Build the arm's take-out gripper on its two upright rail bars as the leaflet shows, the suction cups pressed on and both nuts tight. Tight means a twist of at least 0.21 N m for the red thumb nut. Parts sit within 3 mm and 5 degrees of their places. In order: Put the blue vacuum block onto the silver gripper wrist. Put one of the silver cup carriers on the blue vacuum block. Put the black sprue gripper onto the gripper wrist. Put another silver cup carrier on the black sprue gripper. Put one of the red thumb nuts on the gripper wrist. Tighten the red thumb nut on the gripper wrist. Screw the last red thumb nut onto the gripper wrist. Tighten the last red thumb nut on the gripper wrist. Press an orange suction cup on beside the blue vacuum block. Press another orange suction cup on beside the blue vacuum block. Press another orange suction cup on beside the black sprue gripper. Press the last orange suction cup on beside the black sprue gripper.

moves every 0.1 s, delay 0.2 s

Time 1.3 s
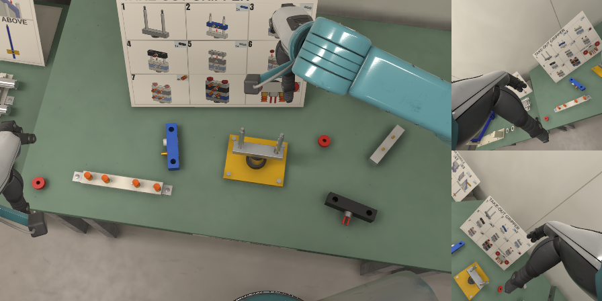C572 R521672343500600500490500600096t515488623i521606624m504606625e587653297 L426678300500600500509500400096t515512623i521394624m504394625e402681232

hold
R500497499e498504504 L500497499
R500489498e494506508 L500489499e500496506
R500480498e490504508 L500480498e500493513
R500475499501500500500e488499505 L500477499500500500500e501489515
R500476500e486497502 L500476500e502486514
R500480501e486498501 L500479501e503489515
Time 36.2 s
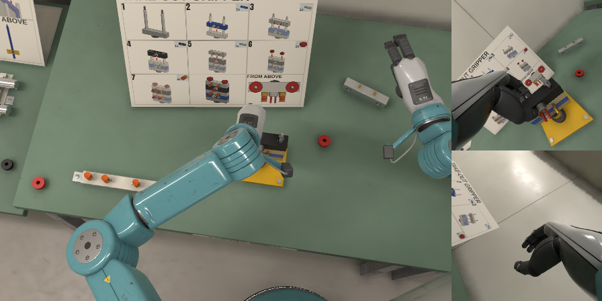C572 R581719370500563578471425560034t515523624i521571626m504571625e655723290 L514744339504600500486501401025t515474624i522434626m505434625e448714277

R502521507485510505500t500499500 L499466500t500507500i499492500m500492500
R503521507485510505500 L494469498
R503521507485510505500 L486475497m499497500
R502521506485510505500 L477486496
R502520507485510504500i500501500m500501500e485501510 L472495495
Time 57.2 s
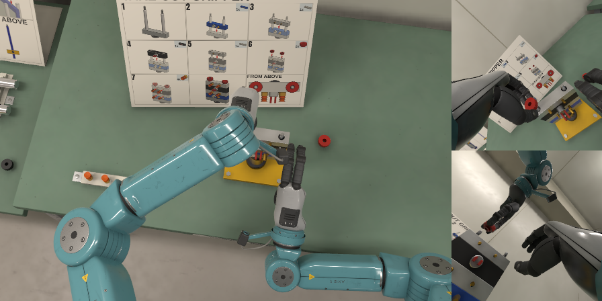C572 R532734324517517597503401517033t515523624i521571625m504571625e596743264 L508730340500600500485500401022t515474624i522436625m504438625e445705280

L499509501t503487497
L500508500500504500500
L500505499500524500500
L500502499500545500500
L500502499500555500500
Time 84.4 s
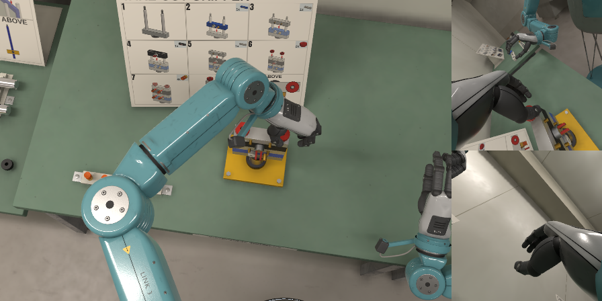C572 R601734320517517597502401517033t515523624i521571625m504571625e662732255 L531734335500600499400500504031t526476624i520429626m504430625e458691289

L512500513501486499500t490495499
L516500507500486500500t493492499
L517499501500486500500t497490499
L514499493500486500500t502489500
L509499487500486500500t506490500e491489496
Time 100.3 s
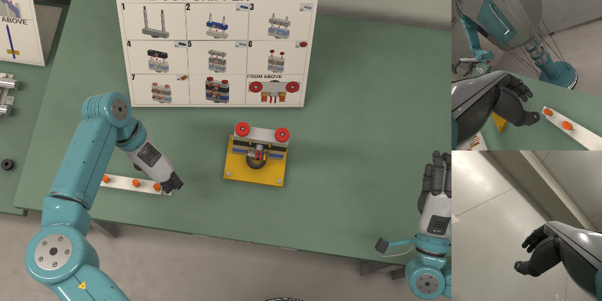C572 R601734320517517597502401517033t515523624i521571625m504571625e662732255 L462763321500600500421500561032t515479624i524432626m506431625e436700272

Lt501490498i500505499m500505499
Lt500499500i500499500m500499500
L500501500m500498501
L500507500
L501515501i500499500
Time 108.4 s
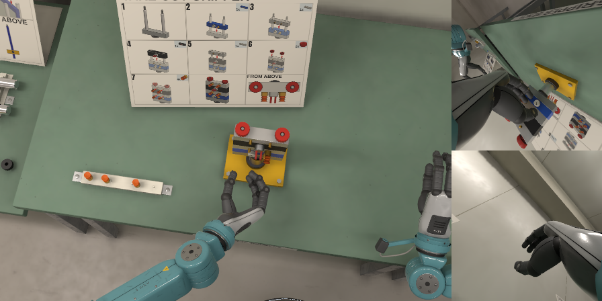C572 R601734320517517597502401517033t515523624i521571625m504571625e662732255 L506757320493523597404473499023t515472624i524434625m506434625e428728233

L480501502489488490500t500501500
L479501502489487490500
L479501502489487489500
L480501502489488489500
L479501502489488490500m500499500
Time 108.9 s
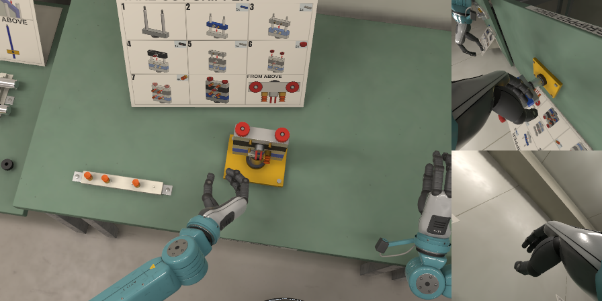C572 R601734320517517597502401517033t515523624i521571625m504571625e662732255 L495758321478545587402490481024t515473624i524434625m506434625e425724231

L479502502488488490500
L479502502488488489500
L479501503489487489500
L479501503489487490500t500501500i500499500
L479501503489488490500
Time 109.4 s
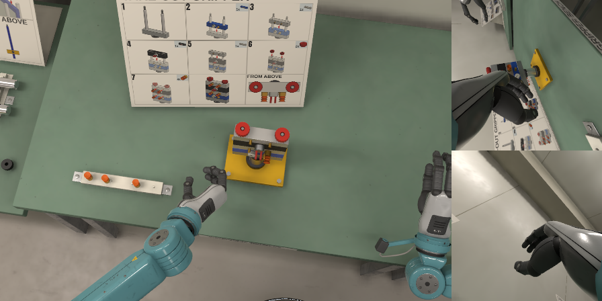C572 R601734320517517597502401517033t515523624i521571625m504571625e662732255 L483760321472567569408503460024t515473624i524434625m506433625e422718231

L478502502489488490500
L478502502489488489500
L478502503489488489500
L478502503489488490500
L478502503489487490500
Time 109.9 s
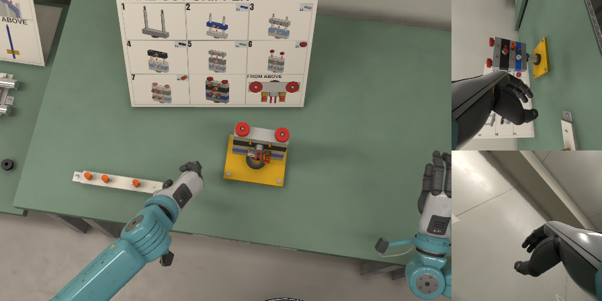C572 R601734320517517597502401517033t515523624i521571625m504571625e662732255 L472762322474584547421509439026t515474624i524433625m506433625e419711231

L478502502489487490500
L477502503489488489500
L477502503489488489500
L477503503489488489500m500499500
L477503502488488490500
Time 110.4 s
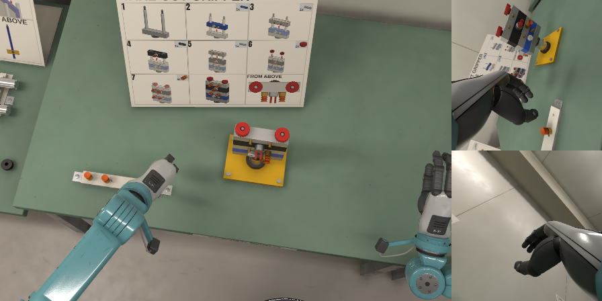C572 R601734320517517597502401517033t515523624i521571625m504571625e662732255 L460763322483596523439508421026t515474624i524433625m506433625e418707231

L478503502489488490500
L482502502491490492500
L486502501493493494500
L492501501496496496500
hold
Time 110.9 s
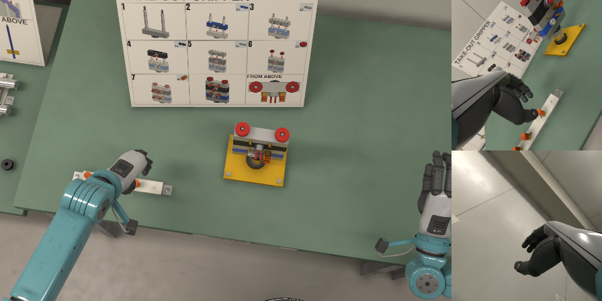C572 R601734320517517597502401517033t515523624i521571625m504571625e662732255 L450765323498600502457501410026t515474624i524433625m506432625e418707233

hold
hold
L501507500
L501515501
L501521501
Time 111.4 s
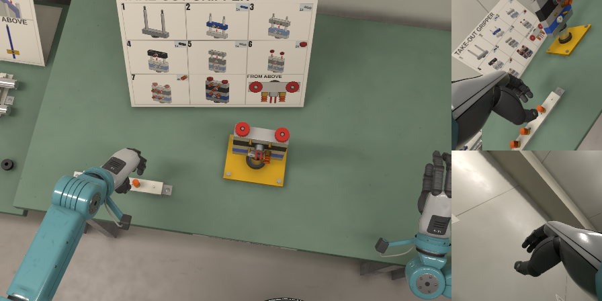C572 R601734320517517597502401517033t515523624i521571625m504571625e662732255 L449765323500600500459500409026t515474624i524433625m506432625e418707233

L500522500t500498500i500502500m500503500
L500520500i499500500m500501500
L500515500t501492499i499503500m500504499
L500509500t500497500i500503500m500504500
L500504500t500497500i500504500m500504500
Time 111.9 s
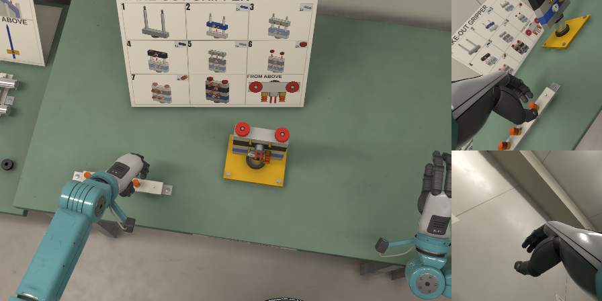C572 R601734320517517597502401517033t515523624i521571625m504571625e662732255 L449775323500600500459500409023t515472624i524434625m506434625e420713234

L500502500t499499501i500504501m500504501
Lt500498500i500504500m500504500
L500501500t500497500i500505500m500505500
L500501500t500496500i500506500m500505500
Li500505500m500505500
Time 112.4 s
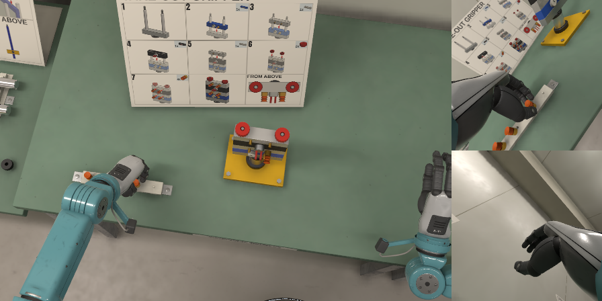C572 R601734320517517597502401517033t515523624i521571625m504571625e662732255 L449777323500600500459500409013t515467624i524440625m506440625e421714234

Lt500502500i500506500m500500499
Lm500499499
Lt501491498i499504499m500505498
Lt501482495i498505497m499509497
Lt501485496m499508497e501504499
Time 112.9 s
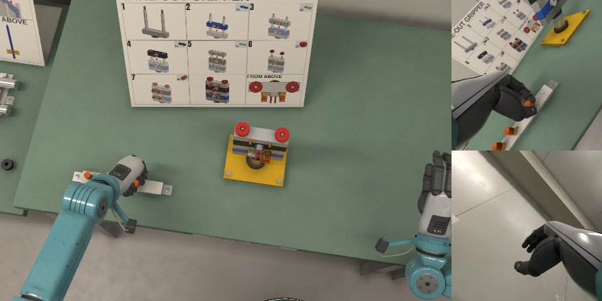C572 R601734320517517597502401517033t515523624i521571625m504571625e662732255 L449777323500600500459500409009t515468624i524446626m506442625e421714234

Lt501486495i499506497m499508496e504511497
Li499507497m500509496e506516496
Le507517496
L500498500t500487496i498506498e506514497
L500491500e502504498
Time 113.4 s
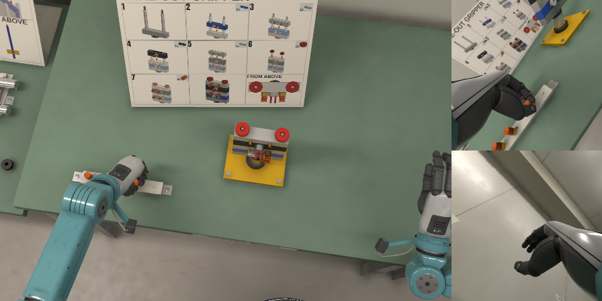C572 R601734320517517597502401517033t515523624i521571625m504571625e662732255 L449777323500600500459500409004t516464624i524447625m506443625e423719233

L502486500501499499500
L507485500504496494500
L511487499506494489500
L513491499507492486500
L515494499508492485500
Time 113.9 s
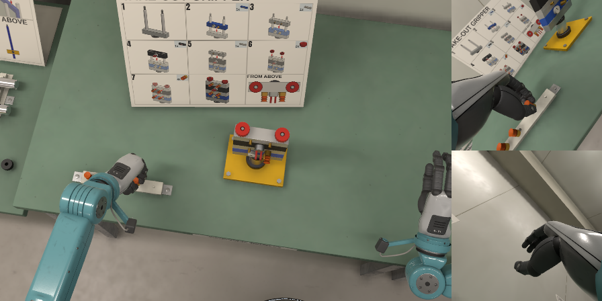C572 R601734320517517597502401517033t515523624i521571625m504571625e662732255 L451772323506600504463506407005t516464624i523447625m506443625e422719229

L516496499508492485500
L516496499508492485500
L516496499509491485500t499487495i499505498
L516497499509491485500
L516497499508492485500
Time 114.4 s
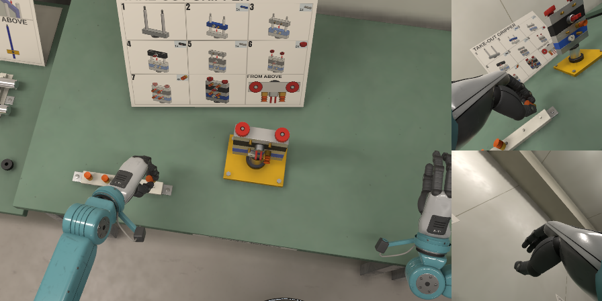C572 R601734320517517597502401517033t515523624i521571625m504571625e662732255 L460768323531593520481527406005t516464624i523447625m506443625e424723221

L516496499508492485500
L516497499509492484500
L516497499509492485500
L517497499508492485500
L517497499508492485500
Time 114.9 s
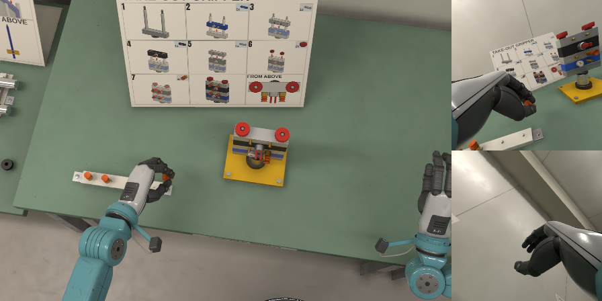C572 R601734320517517597502401517033t515523624i521571625m504571625e662732255 L470766323550576540506543410004t515465624i524447625m506443625e432734212

L517497499508491485500i499504499
L518497499508491485500
L518496499508491485500
L518497499508491485500i499504498m499510495
L519497499507490485500
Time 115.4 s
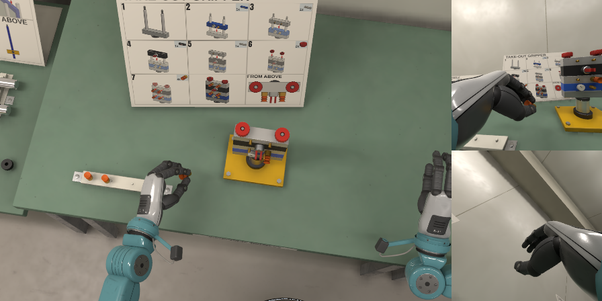C572 R601734320517517597502401517033t515523624i521571625m504571625e662732255 L479763324561554559532551420005t515464624i524447625m506443626e445745206

L519497499506490485500
L519496499506489485500
L519497500506489486500
L520497500505489486500
L519496500505489486500
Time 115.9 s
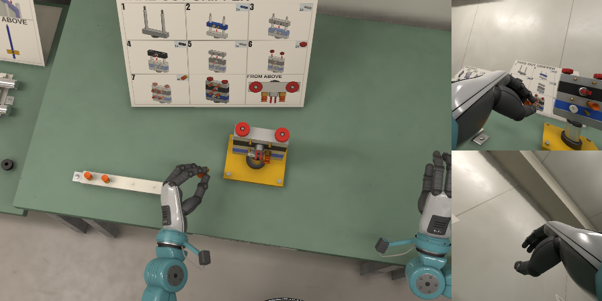C572 R601734320517517597502401517033t515523624i521571625m504571625e662732255 L489761324559529575560546435004t515464624i524447625m506443625e465755201

L520496499504488485500e533508499
L520496500504488485500e527506502
L520496500503487486500e524505505
L520496500501487486500e522504507
L519496500500487486500e522504509
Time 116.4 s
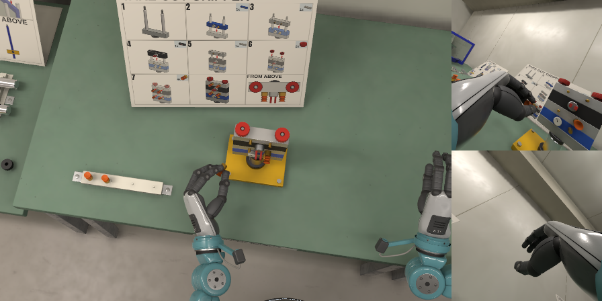C572 R601734320517517597502401517033t515523624i521571625m504571625e662732255 L499758324546508588583532454004t515464624i524447625m506443625e482759202

L519496500500487487500e522503511
L519496500499487487500e522503513
L518495500498488488500e520502515
L515496501498490490500e516502514
L510497501498493493500t499487496i499503499m500511495e511501511
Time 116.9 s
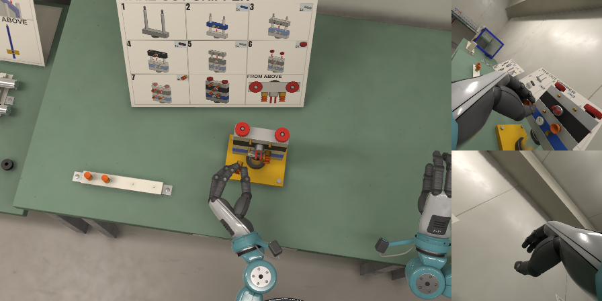C572 R601734320517517597502401517033t515523624i521571625m504571625e662732255 L508755324524500597597509476004t515464624i524447625m506443625e493761208

L505499500e505501506
hold
L500500500500500500500
hold
L500500502
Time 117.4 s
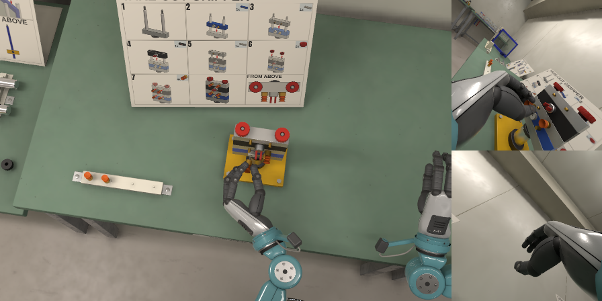C572 R601734320517517597502401517033t515523624i521571625m504571625e662732255 L511754324516500599599500484005t515465624i523447625m506443625e496761210

L500499506499499500500e500501508
L500498509499498500500e499501513
L501499510e498501514
L501500509499499500500e496501513
L501500508e495501512
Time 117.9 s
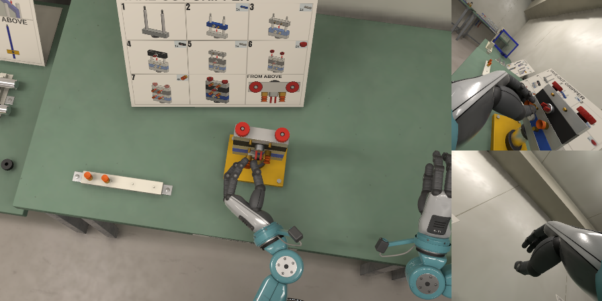C572 R601734320517517597502401517033t515523624i521571625m504571625e662732255 L511754327514501599599500486005t515465624i523447625m506443625e496762215

L501499508e495501511
L501500508e495501511
L501500508e495501511
L501500508t499484495m499512494e495500512
L501500509t499482493i499504498m499513493e495500512
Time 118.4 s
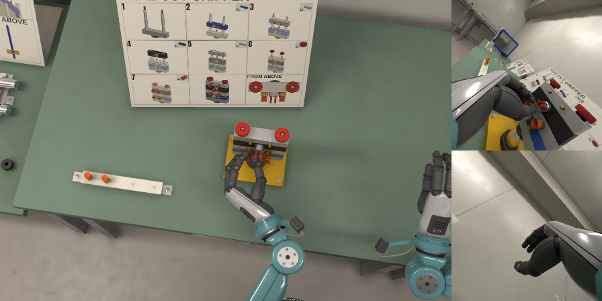C572 R601734320517517597502401517033t515523624i521571625m504571625e662732255 L512754331513502599599500487004t515465624i523447625m506444625e493762220

L501500509t499480493
hold
Lt502479492i498507497m499510496
hold
L501500507t501488496i499504499m500506498
L500500505t500498500i500501500m501501500e497500505
L500500503t500501500i500499500m501500500e493500506
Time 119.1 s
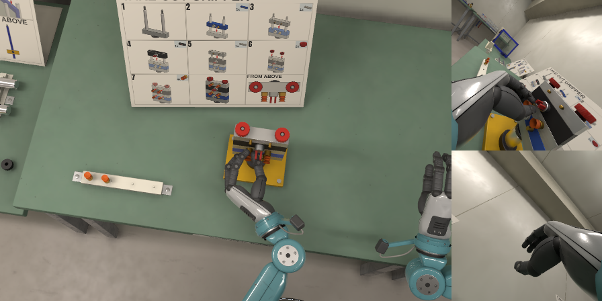C572 R601734320517517597502401517033t515523624i521571625m504571625e662732255 L512754331513502599599500487003t515464624i523448624m505444625e492762222

L500500501t500502500i500498500m500499500e492500505
L500500495t500502500i500497500m500498500e489500502
L498499483t500502500i500497500m500497500e480499497
L497495474502500503500t500506500i500490500m500493499e472498495
L499487473505500509500t500504500m500493499e474497495
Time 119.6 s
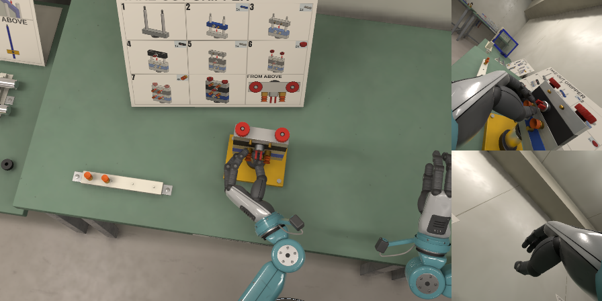C572 R601734321517517597503401517033t515523624i521571625m504571625e662732255 L512754330514502599599500486010t515468624i523445625m506441625e486762224

L501480478507500514500t500503500m500495500e485498493
L502477485508499517500i501497501e492499494
L503476490509499517500m500500501
L503475492509499517500i500499500
L504475492509499518500
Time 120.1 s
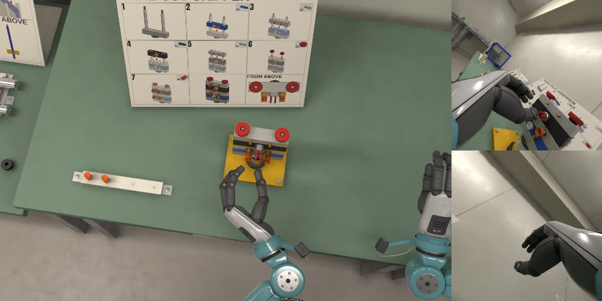C572 R601734320517517597502401517033t515523624i521571625m504571625e662732255 L511745319513495599597522488023t515472624i524435625m506434625e477761221

L505475492509499518500
L505477492510499517500
L505478491510499517500
L506479490510499517500
L508479490510498517500
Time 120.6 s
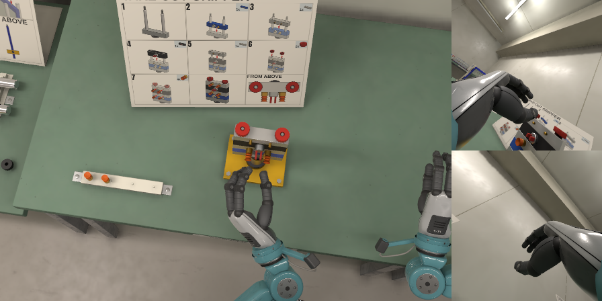C572 R601734320517517597502401517033t515523624i521571625m504571625e662732255 L514732314515482597585553497023t515472624i524434625m506434625e472760223

L508481490510497516500
L507483491509498514500
L507485491508498513500
L508486490509498514500
L509486489510497515500e489495509
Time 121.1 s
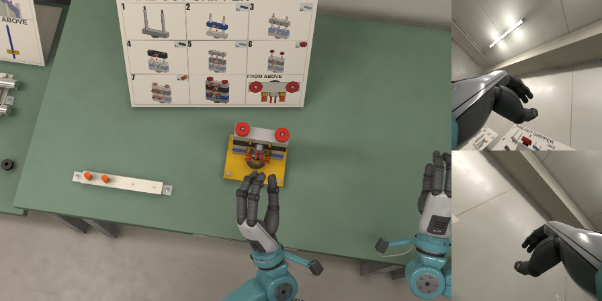C572 R601734320517517597502401517033t515523624i521571625m504571625e662732255 L518721309518471594566574510023t515472624i524434625m506434625e467758225

L510486488511497515500
L510486488511496515500
L511487487512496515500
L511488487512496515500t500501500i500499500
L511490486512496515500
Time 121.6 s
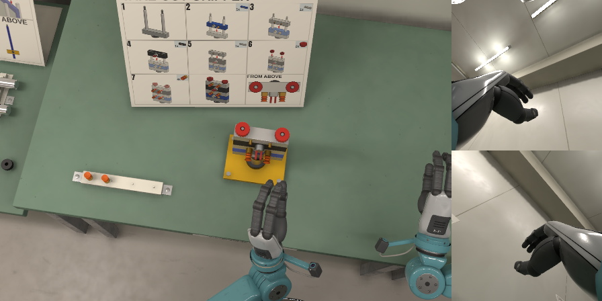C572 R601734320517517597502401517033t515523624i521571625m504571625e662732255 L523713302521459589543585529023t515472624i524434625m506434625e462756229

L510492486511497514500
L509494488510497512500
L509495489510497511500
L510496488511496512500
L510497487513496513500
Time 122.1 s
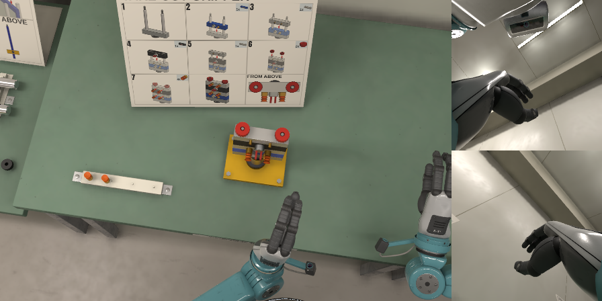C572 R601734320517517597502401517033t515523624i521571625m504571625e662732255 L529708295527448581519585549024t515473624i524434625m506434625e458754232

L510498486514496514500
L511499486513496514500
L510500486513496513500
L510501486514496513500e489492510
L509503487514496513500e489491510
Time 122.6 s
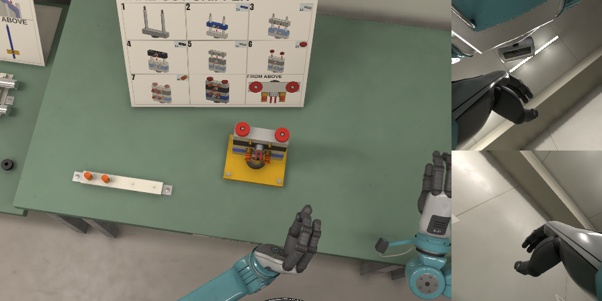C572 R601734320517517597502401517033t515523624i521571625m504571625e662732255 L534707287535437570495573568024t515473624i524433625m506434625e453751235

L508504488513496511500e491492507
L507505489512497510500
L507506489512497510500m500499500
L507507489514496511500
L507508489515496511500
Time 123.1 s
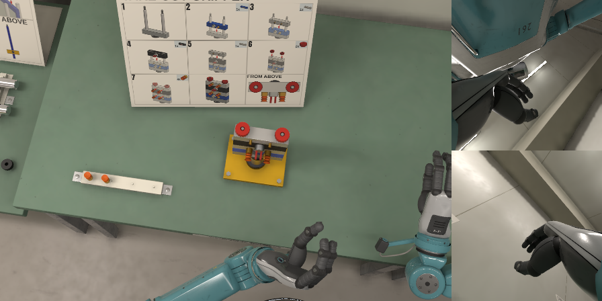C572 R601734320517517597502401517033t515523624i521571625m504571625e662732255 L539708280544430556476552582024t515473624i524433625m506434625e448747238

L506509489515497511500
L505511490515497512500
L504512491516497512500
L504513491515497511500
L503511494512498508500
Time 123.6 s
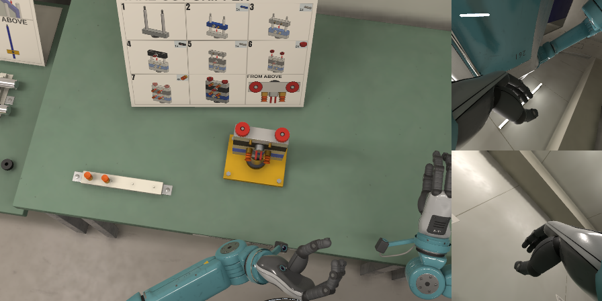C572 R601734320517517597502401517033t515523624i521571625m504571625e662732255 L543713273556427540462521590025t515473624i524433625m506433625e443742241

L501505497507499504500
hold
L500500500
hold
hold
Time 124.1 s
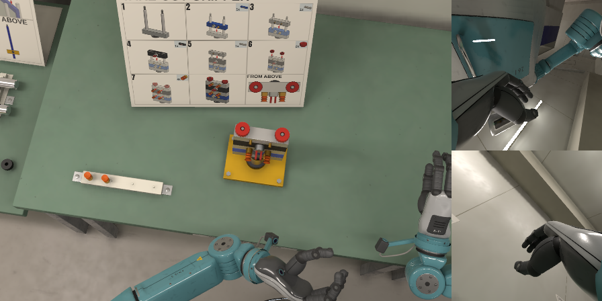C572 R601734320517517597502401517033t515523624i521571625m504571625e662732255 L544717271561427531459504591025t515473624i524433625m506433625e442741242

L500502499501500502500
L500502499502500502500
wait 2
L505495502t500501500i500499500m500499500
L509489505
L512485506
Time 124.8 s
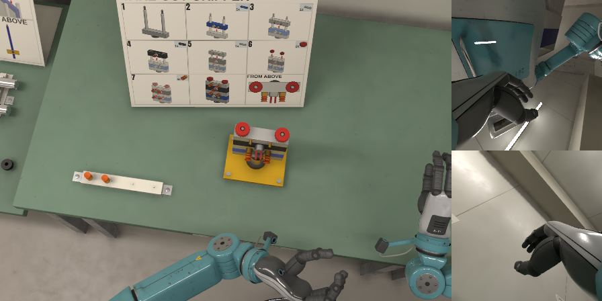C572 R601734320517517597502401517033t515523624i521571625m504571625e662732255 L544717271563428530459502591025t515473624i524433625m506433625e442740243

L513485506t500498500i500502500m500502500
L512486506t500496499i500501500m500502499
L510489505t501491498i500503499m500504498
L506493503t500496500i500503500m500504500
hold
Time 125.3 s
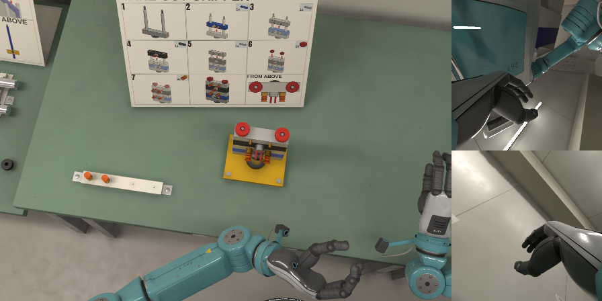C572 R601734320517517597502401517033t515523624i521571625m504571625e662732255 L550710274563428529459502591022t515471624i524434625m506434625e446742248

L501499500t499500501i500502501m500503501
Lt500498500i500503500m500504500
L501499501t500497500i500504500m500505500
Lt500496500i500505500m500505500
Lm500505500
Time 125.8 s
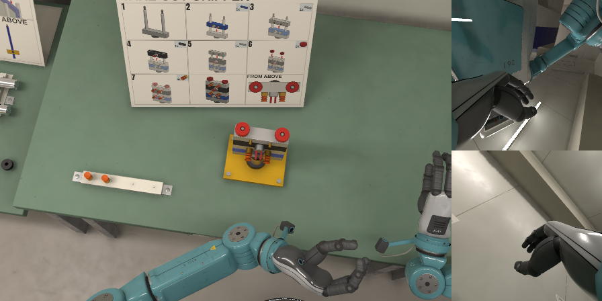C572 R601734320517517597502401517033t515523624i521571625m504571625e662732255 L552708274563428530459502591013t515467624i524438625m506440625e447742249

L500500500t500497500i500504500m500505500
Lt500496500i500505500m500505500
Li500505500m500505500
L498500501500499500500t500501500i500499500m500496500
L489499507500496501500
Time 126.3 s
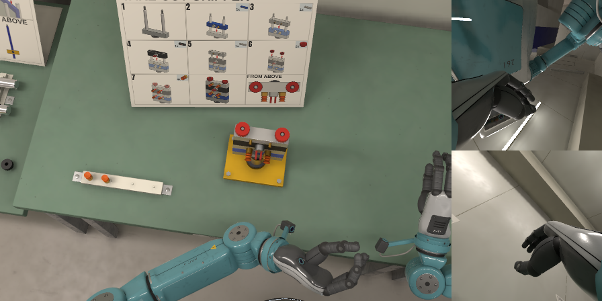C572 R601734320517517597502401517033t515523624i521571625m504571625e662732255 L552708274563428530459502591001t515462624i524445625m506447625e447742249

L478497515501492502500i500497500m500495500
L465496524501488504500t500503500i500497500m500497500e472479489
L456495531501485505500t500503500i500497500m500497500e467473485
L452494534502483505500e469472482
L452494534502483504500t500503500i500497500m500497500e473473482
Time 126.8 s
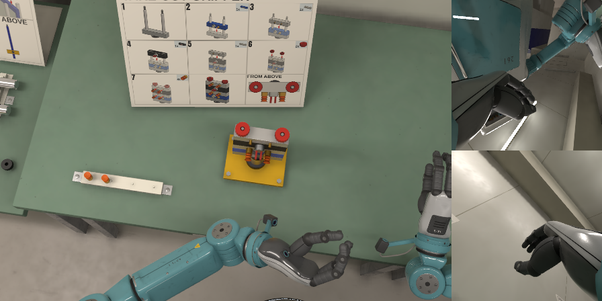C572 R601734320517517597502401517033t515523624i521571625m504571625e662732255 L541707283561431537447499585007t515464624i524442625m507442625e436734244

L452494534502483504500
L451495534502483504500t500503500i500497500m500497500
L451495534502483505500m500498500
L452495534501483505500t500502500i500498500m500498500
L452494535501482504500
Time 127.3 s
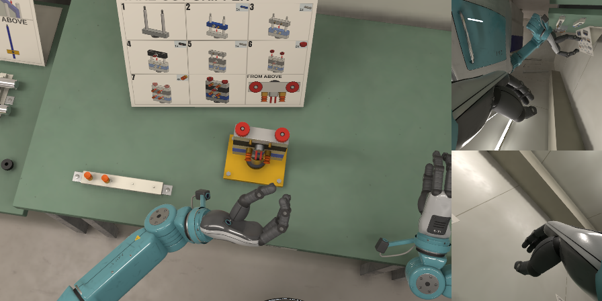C572 R601734320517517597502401517033t515523624i521571625m504571625e662732255 L515704301554434552424490565015t515468624i524438625m507438625e424719236

L452494535502482504500t500502500i500498500m500498500
L452495534502483505500m500498500
L452495534502483505500t500503500i500497500m500497500
L452495535502483504500i500498500
L453494535502483504500t500503500i500497500m500498500
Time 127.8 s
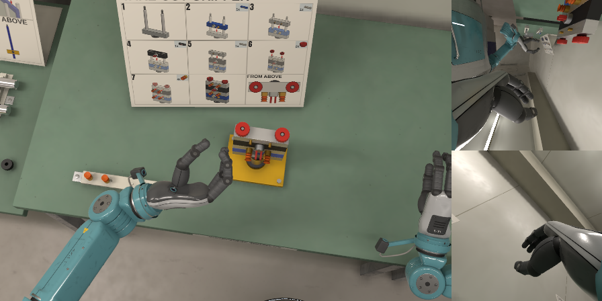C572 R601734320517517597502401517033t515523624i521571625m504571625e662732255 L489701320542437565410480538020t515471624i524436625m507436625e419710232

L453495535501482505500e498492504
L455495533501483505500m500498500
L464496526501487503500
L475498519501491502500
L487499510500494501500
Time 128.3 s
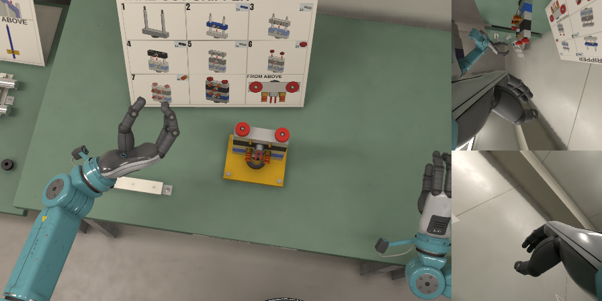C572 R601734320517517597502401517033t515523624i521571625m504571625e662732255 L464698339526437573405471509026t515474624i524432625m507433625e419708234

hold
L500500500
hold
hold
L500501501499500499500
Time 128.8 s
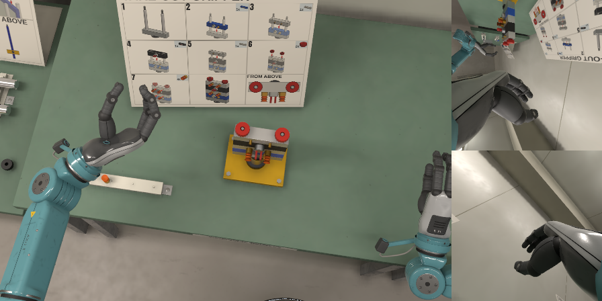C572 R601734320517517597502401517033t515523624i521571625m504571625e662732255 L459698342522437575405470502027t515474624i524432625m507432625e419708235

L498502504497498498500
L495504509493496495500
L492507513488494492500
L489510516484491489500
L486515518481489486500
L484521518478488483500e502507499
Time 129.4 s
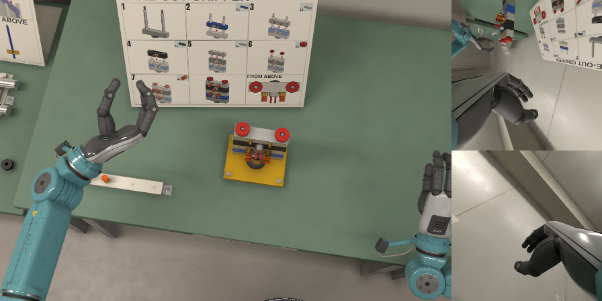C572 R601734320517517597502401517033t515523624i521571625m504571625e662732255 L456700347511446584402478499027t515474624i524432625m507432625e419709235

L482526517475487480500e502508498
L481533514471486478500e502506498
L483539509469485476500e502505498
L485544503468483475500
L488549496467482474500
